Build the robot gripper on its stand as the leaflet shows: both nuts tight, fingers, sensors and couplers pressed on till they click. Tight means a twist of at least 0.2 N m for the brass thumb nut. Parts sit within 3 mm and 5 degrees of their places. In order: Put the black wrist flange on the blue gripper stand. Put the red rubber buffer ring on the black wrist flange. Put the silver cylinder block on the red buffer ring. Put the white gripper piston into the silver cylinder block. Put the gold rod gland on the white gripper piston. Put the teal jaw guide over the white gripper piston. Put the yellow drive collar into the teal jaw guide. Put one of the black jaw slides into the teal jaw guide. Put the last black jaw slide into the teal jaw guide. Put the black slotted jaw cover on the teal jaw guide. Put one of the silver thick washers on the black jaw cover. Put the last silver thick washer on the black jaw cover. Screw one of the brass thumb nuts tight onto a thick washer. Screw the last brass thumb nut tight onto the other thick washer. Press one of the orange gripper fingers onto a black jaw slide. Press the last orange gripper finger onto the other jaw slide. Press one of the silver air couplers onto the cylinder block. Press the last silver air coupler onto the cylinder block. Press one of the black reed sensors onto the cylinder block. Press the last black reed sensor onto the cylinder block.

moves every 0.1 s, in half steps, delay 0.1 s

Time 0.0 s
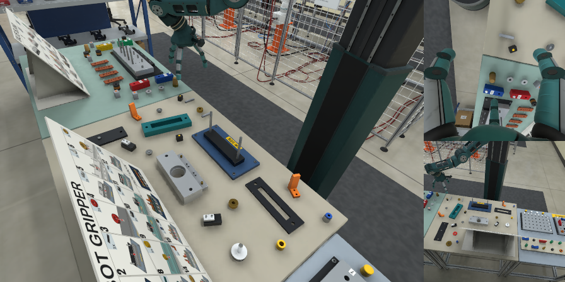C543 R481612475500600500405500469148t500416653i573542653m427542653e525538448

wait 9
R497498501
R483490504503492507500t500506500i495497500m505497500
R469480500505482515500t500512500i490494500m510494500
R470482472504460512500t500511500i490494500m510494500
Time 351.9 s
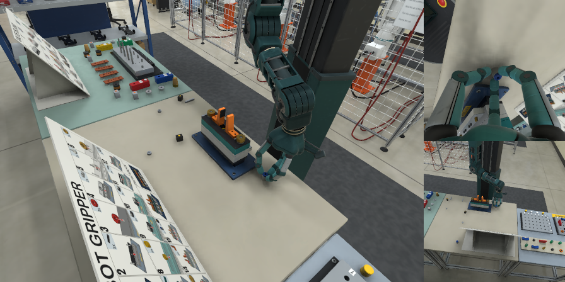C543 R550636359469593479424462446016t500486653i515509654m485509654e541559424

Rt500504498i492495496m508495496
Rt500507496i487492494m513492493
R500498500t500509495i484491492m515491491
R500492500
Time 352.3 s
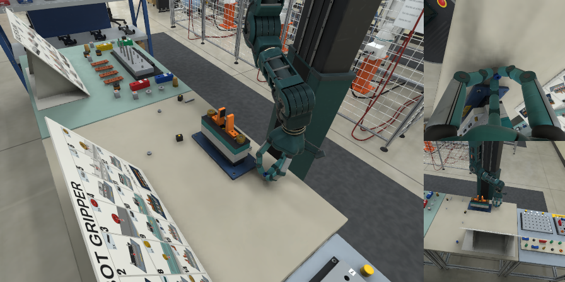C543 R550636359469593479424462446010t500491650i514508652m487508653e541559424

R500482500t500504498
R500470500t500503499i485491491
R500464500
R500476500
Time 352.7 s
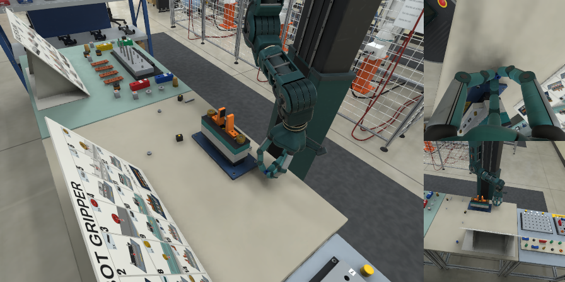C543 R550631359469593479424462446009t500492649i514508653m487507652e541559426

hold
hold
R500500500
R501496503m514493492
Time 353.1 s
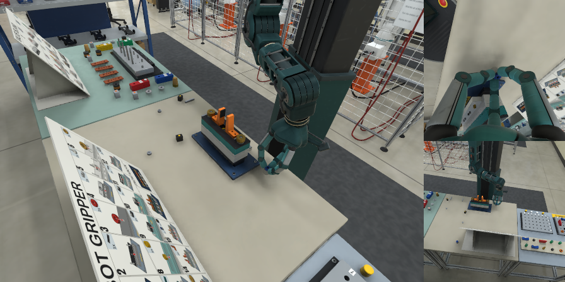C543 R550629359469593479424462446009t500492649i514508652m487507652e541559426

R506484513502494501500
R512468524504486502500m514493492
R519446538505478504500m514493492
R522432548502474505500m514493492
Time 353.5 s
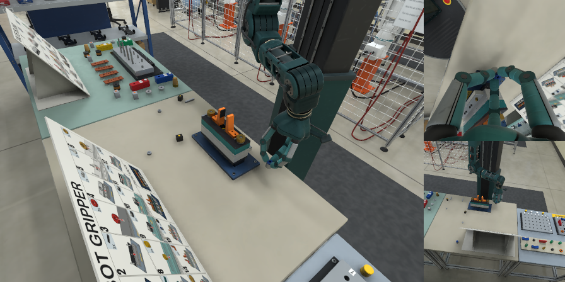C543 R552622364470593478431462438009t500492649i514508652m487507652e540558430

R509438558499478502500m514493492
R489454565496486500500m514493492
R460474557496502498500i484492491m514493492
R437492544501518498500i484492491m514493492
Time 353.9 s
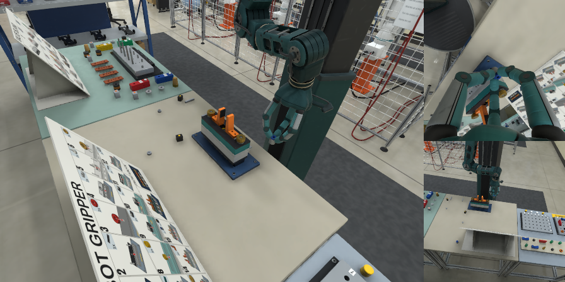C543 R550612377472592473437461433009t500492649i514508652m487507652e535556443

R435504528499524497500i484492491m514493492
R446510515497522497500i484492491m514493492
R465520507497518497500i484492491m514494492
R479528504496512498500t500502499i484492491m514494493
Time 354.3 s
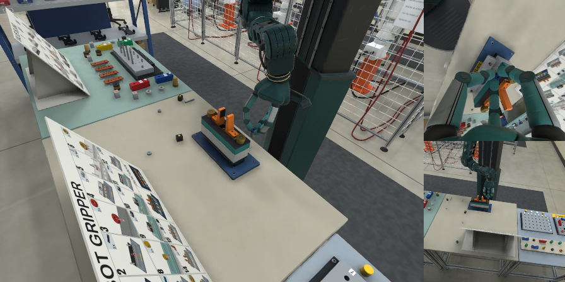C543 R538614381471593476426463445009t500492649i513508652m487507652e542554451

R488522502i484492491m514494493
R494510500500502500500i484492491m514494493
R496504498500502500500i484492491m515494493
Ri484492491m515494493
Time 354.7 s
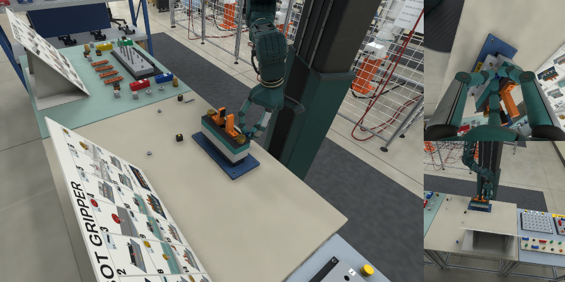C543 R537617381471593476424462447009t500492650i513508652m487507652e544553451

Ri484492491m515494492
Ri484492491m515494492
Ri484492491m515494492
Ri484492491m515494492
Ri484492491m515494492
Ri484492491m515494492
Ri484493491m515494492
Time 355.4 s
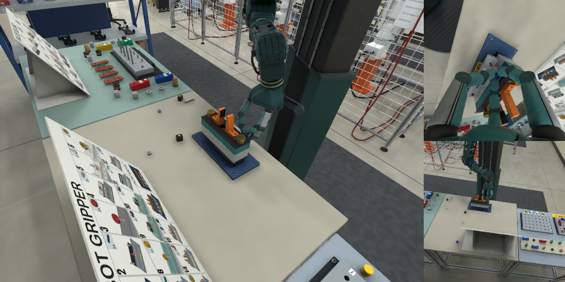C543 R537617381470593476424462447009t500492650i513508652m487507652e544553451

Ri484493491m515494492
Ri483493491m515494492
R502508501i484493491m515494492
R502516501i484493491m515495492
R502516501i484493491m515495492
R500514500i484493491m515495492
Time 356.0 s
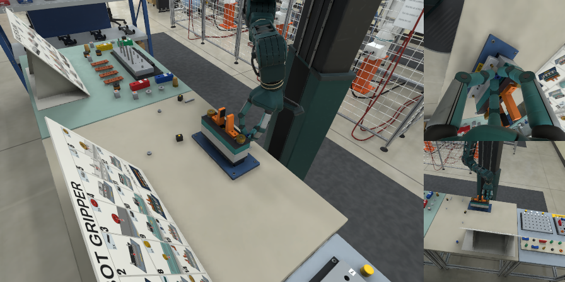C543 R537619381470593476424462447009t500492650i513508652m487507652e543553451

R500510500i483493491m515495492
R500506500i483493491m515495492
R500506500i483493491m515495492
R500506500i483493491m515495492
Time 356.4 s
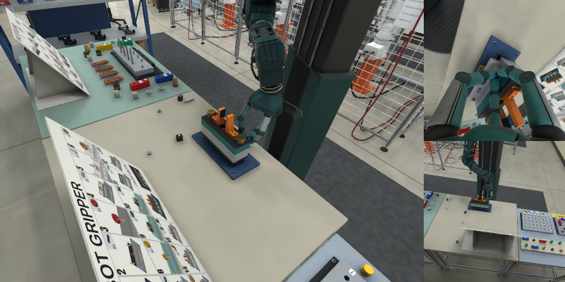C543 R537621381470592476424462447009t500492650i513508652m487507652e543553451

R500506500i483493491m515495492
R500508500i483493491m515495492
R500508500i483493491m515495492
Ri483493491m515495492
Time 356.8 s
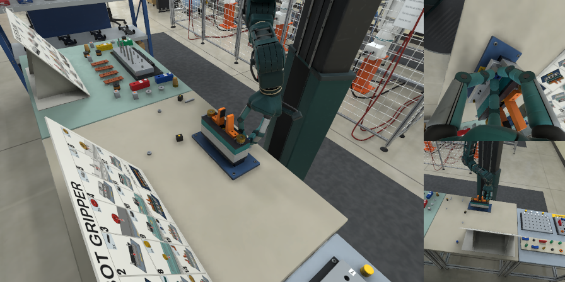C543 R537623381470592476424462447009t500492650i513508652m487507652e543554451

R500504500i483493491m515495493
R500506500i483493491m515495493
Ri483493491m515495493
R500506500500500500500i483493490m515495492
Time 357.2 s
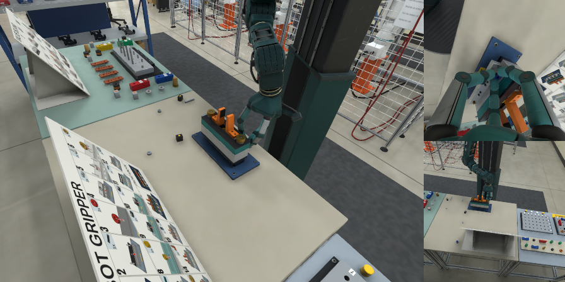C543 R537623381470592476424462447009t500492650i513508652m487507652e543554451

Ri483493490m515495492
Ri483493490m515495492
Rt500501499i483493491m515495493
Ri483493491m515495493
Ri487495494m512496495
R499502502t500501500i496498498m504499498
R499500502500498500500t500500501i501500500m499500500
R500500500t500499500m499501500
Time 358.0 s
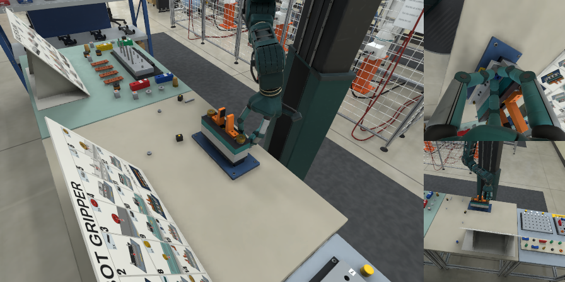C543 R537623381470592476424461447010t500492650i515508652m486508652e543553451

R500500500500500500500t500498500i501500499m498501500
Rt500497500i501501500m498501500
Rt500492501i504502500m495503500
Rt500491502i505503500
Rt500492502i504502500m498501500
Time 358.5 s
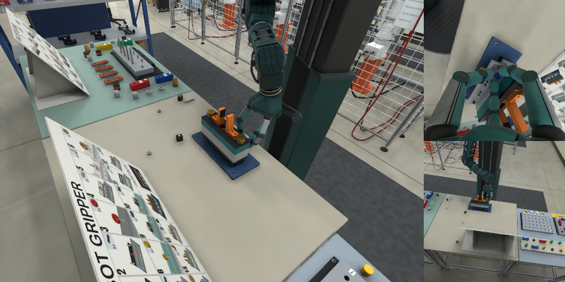C543 R537624381470592476425461447019t500486650i517510652m482510652e543553451

R500494500t500495501i501500500
R500486500t500497501
R500478500
R500472500500502500500
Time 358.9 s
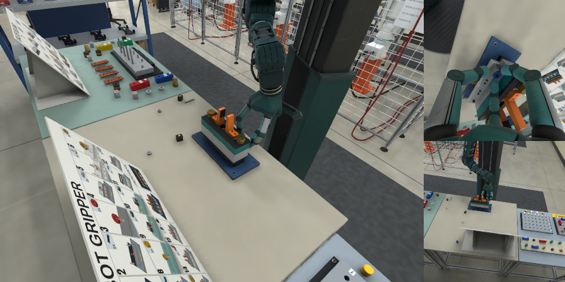C543 R537621381470592476425461447026t500479652i519511652m481511652e543553452

R500454496498502499500t500499500
R501438487494502500500
R501434477489504500500
R501436466483504500500
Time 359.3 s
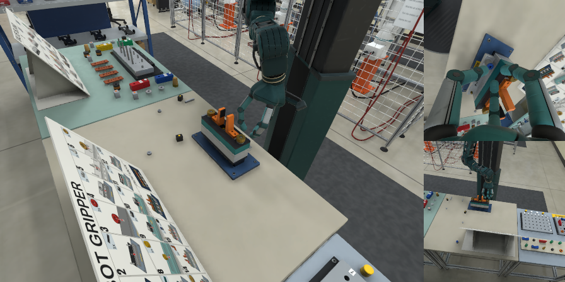C543 R537610379470591473423460450027t500478652i519511652m481511652e543553452

R500440457478506500500
R499442454477508497500
R497438460478510495500
R491436468481514494500
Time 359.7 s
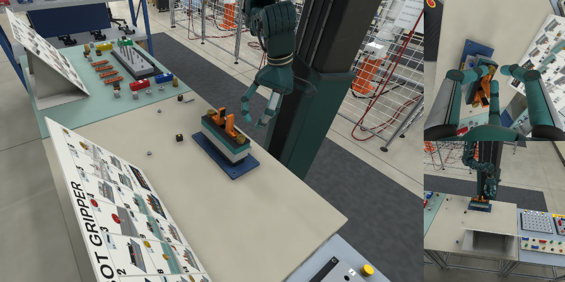C543 R537597370470587461420454460027t500478652i519511652m481511652e544554450

R474442479481524492500
R454450486483534489500
R445466493484538487500
R441480497486540486500
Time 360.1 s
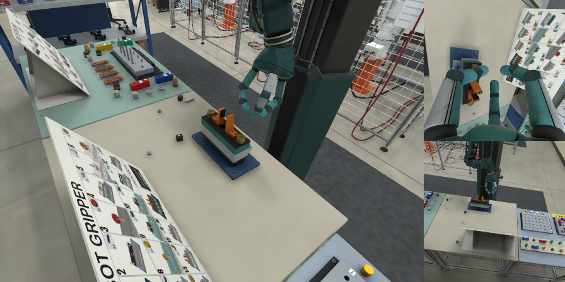C543 R530584365467583456411457484027t500478652i519511652m481511652e550555446

R439490501489542485500
R436498504488544482500
R434502508489546478500
R433504512490550477500
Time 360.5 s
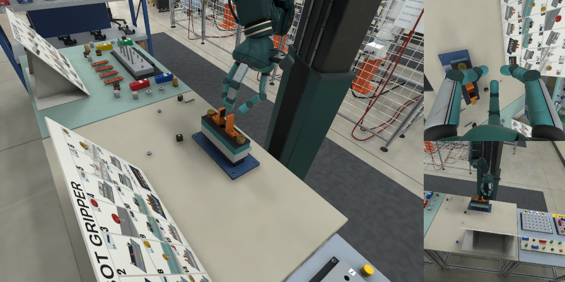C543 R516583366465584459406469517027t500478652i519511652m481511652e557556439

R430508513489554469500
R428510512489558463500
R426512511491562459500
R423514508491562458500
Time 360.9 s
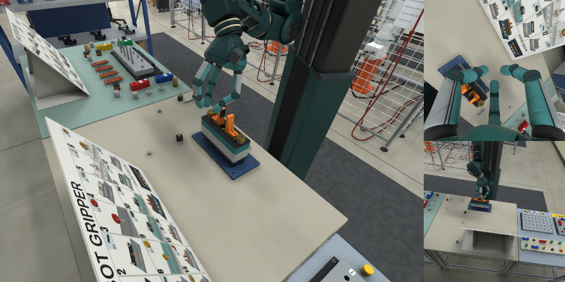C543 R501585369471590466418495557027t500478652i519511652m481511652e554558428

R418512501489564457500
R411508492488566461500
R401504484488568465500
R395502477489570469500
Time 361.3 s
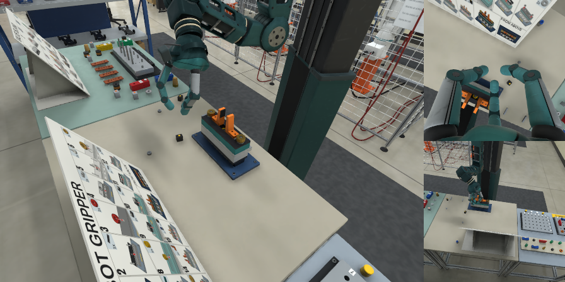C543 R482587368486594469458522588027t500478652i519511652m481511652e540559421

R392500473489570469500
R389500475489570469500
R386500473489570469500
R384500472491570468500
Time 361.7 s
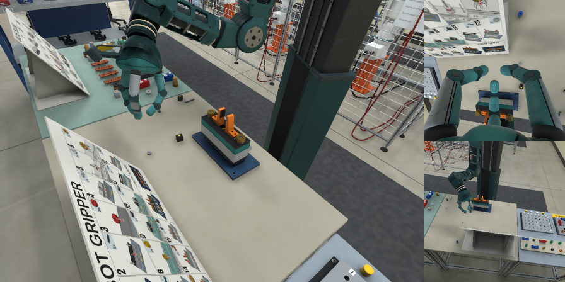C543 R458587362493594467515534593027t500478652i519511652m481511652e524557416

R382500472492570467500
R384502472494568467500
R390514473497564471500
R402528475497556475500
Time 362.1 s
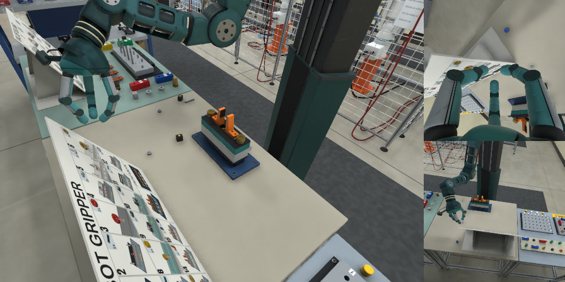C543 R433588356500593463567527569027t500478652i519511652m481511652e504549409

R435548484500536485500
R471558492500518494500
R493542497
hold
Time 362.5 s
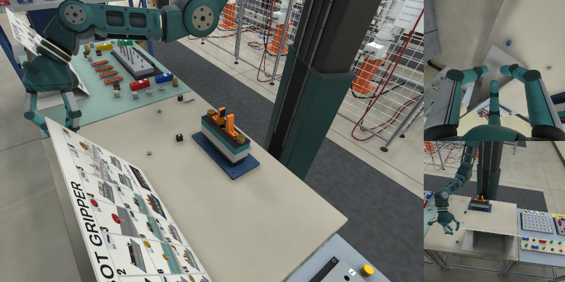C543 R421598354503592462584518551027t500478652i519511652m481511652e496544406

hold
R503502499502500501500
hold
R500500500
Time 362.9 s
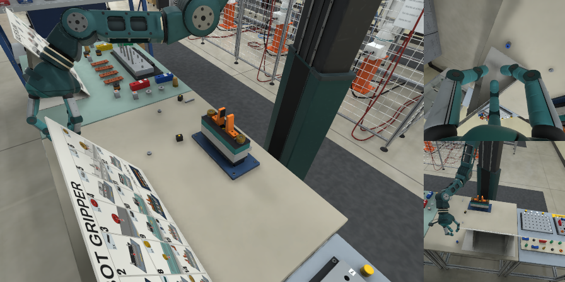C543 R421598353502593463584519551027t500478652i519511652m481511652e497544406

R500500500
R502510501e500510500
R502524501e500526500
R500540500e500538500
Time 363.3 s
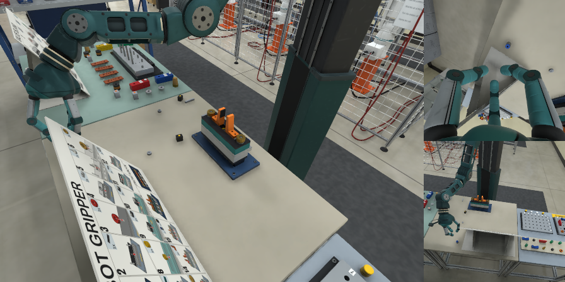C543 R421600353502593463584519551027t500478652i519511652m481511652e497547406

R498550499e500542500
R498552499e500542500
R500546500e500542500
R500540500e500542500
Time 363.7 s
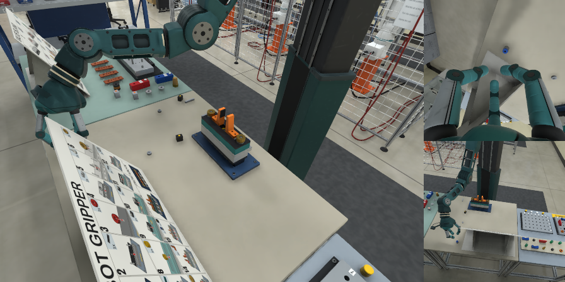C543 R421611353502593463584519551027t500478652i519511652m481511652e497556406

R502534501e502542501
R500524500e502538501
hold
R500500500
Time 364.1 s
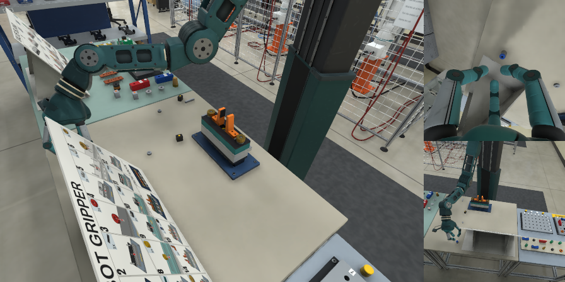C543 R421617353502593463584519551027t500478652i519511652m481511652e497563406

hold
hold
hold
R500528500
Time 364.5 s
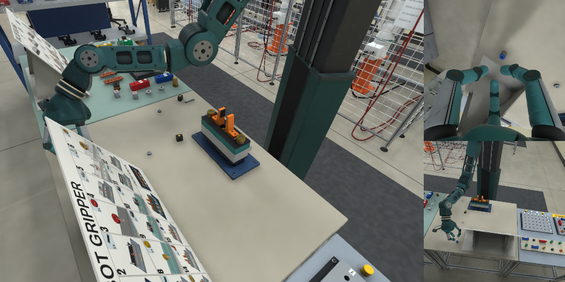C543 R421617353502593463584519551027t500478652i519511652m481511652e497563406

R498552499500502500500
R498550499
R500536500500500500500
R502524501
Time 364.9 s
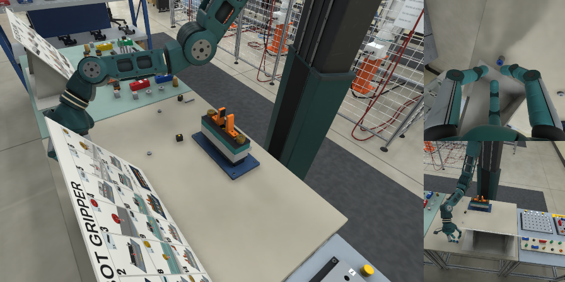C543 R421626353502593463584519551027t500478652i519511652m481511652e495562405

R499512502
hold
hold
hold
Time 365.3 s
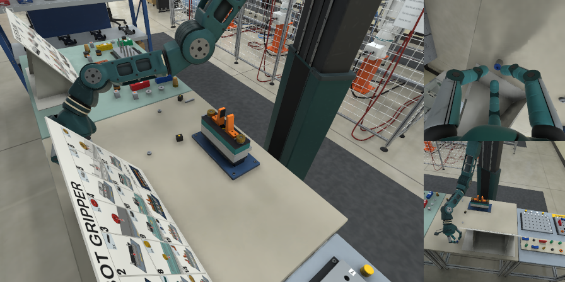C543 R421628353502593463584519551027t500478652i519511652m481511652e495562405

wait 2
R501518503
R501536503
R501540503
R501534503
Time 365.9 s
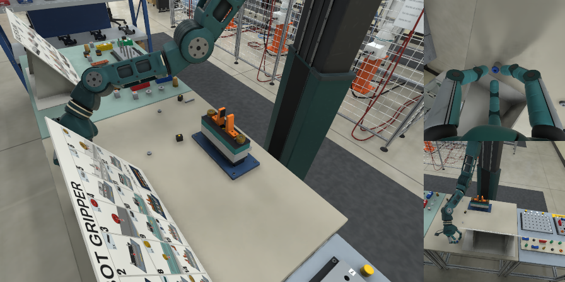C543 R421633354502593463584519551027t500478652i519511652m481511652e493560404

R500518500
hold
hold
hold
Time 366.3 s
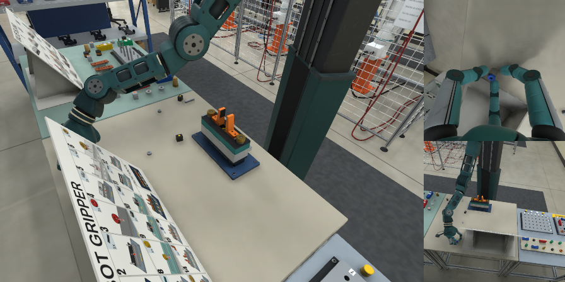C543 R421637354502593463584519551027t500478652i519511652m481511652e491559404

R499500502t500504500i496498500m503498500
R499500502500498500500
R499500502500500500500t500504500m503498500
Rt500504500i496498500m504498500
Rt500502500i496498500m499500500
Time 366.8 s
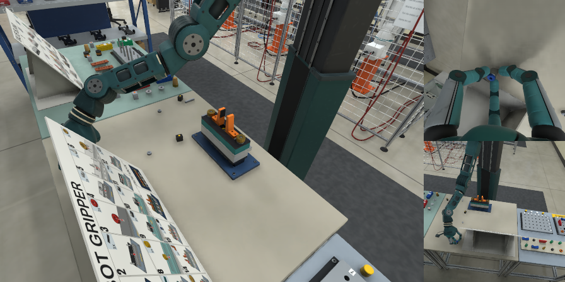C543 R421637354502593463584519551019t500482652i515509652m484509652e491559404

R500500500500498500500t500499500i496498500
R500502500500500500500i496498500
R500500500t500503499i498499499m503498499
Rt500507498i495497497m508495497
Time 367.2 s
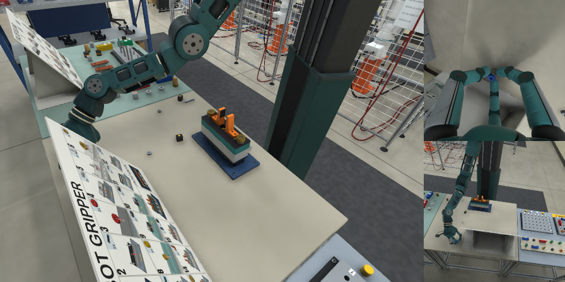C543 R421637354502593463584519551017t500482653i511506652m483510652e491559404

Rm507496497
R501492498
R500482500t500506497i496498497m508496496
R502470501t500507497i494497497m509495496
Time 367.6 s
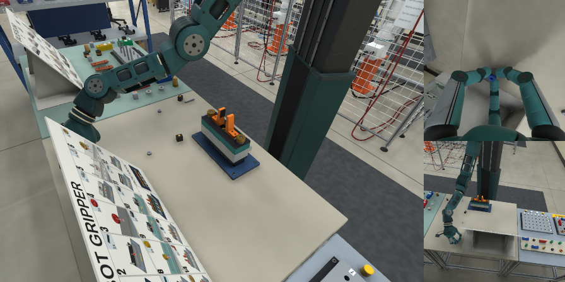C543 R421636354502593463584519551013t500484652i510505651m485509652e493560404

R502464501t500508496m510494495
R500476500i494497497
R500492500
Rt500507497
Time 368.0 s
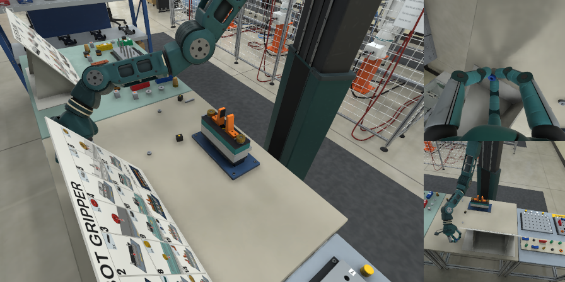C543 R421630354502593463584519551012t500485652i509505651m485509652e495562405

hold
R500496500
R500478500
R500456500
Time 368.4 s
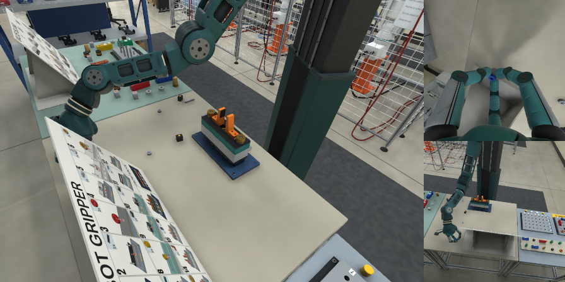C543 R421629354502593463584519551012t500484652i509505651m485509652e496562406

R500428500
R500410500
R500410500
R500426500t500509496i493496496m512493494
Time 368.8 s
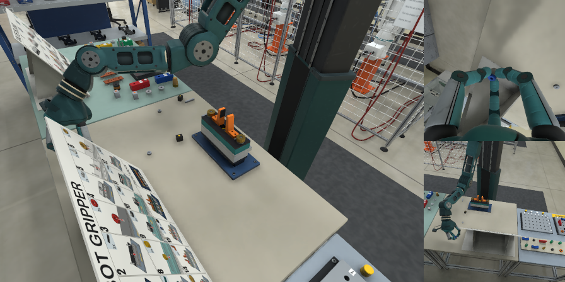C543 R421613354501593463584519551012t500484652i509505651m485509652e498564406

R500458500t500510495i491496495m513493493
R500486500t500509496i493496496m512494494
Rt500507497i495498498m510495496
hold
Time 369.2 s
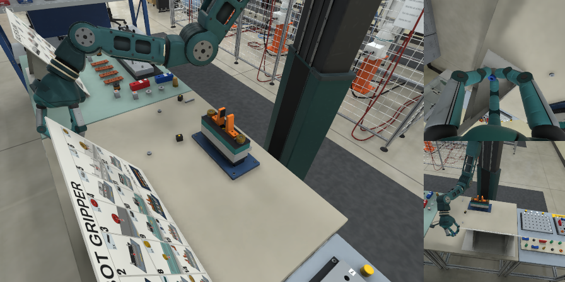C543 R421605354502593463584519551012t500485652i509505651m485509652e497563406

R500498500m510495495
R500490500i495498497e498488499
R500474500e500472500
R500458500e500460500
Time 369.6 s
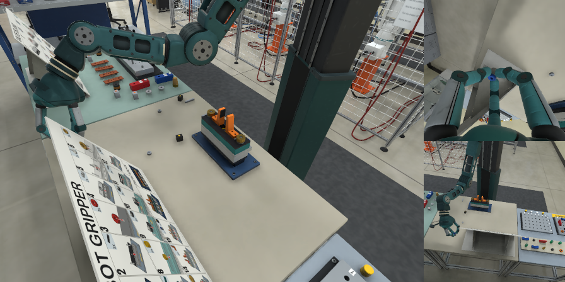C543 R421603354502593463584519551012t500484652i509505651m485508652e497560406

R500452500e500458500
R500454500e498458499
R500462500e500460500
R500476500e502468501
